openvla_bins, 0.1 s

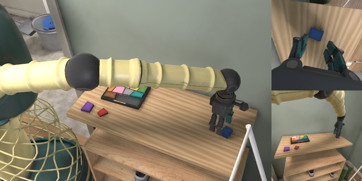R 331 129 1275, 9 70 71, -63 59 -51, 61. Base. Camera 1076, -10 -70 -71

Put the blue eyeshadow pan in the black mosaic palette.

133 131 127 128 129 128 139 128 128 128
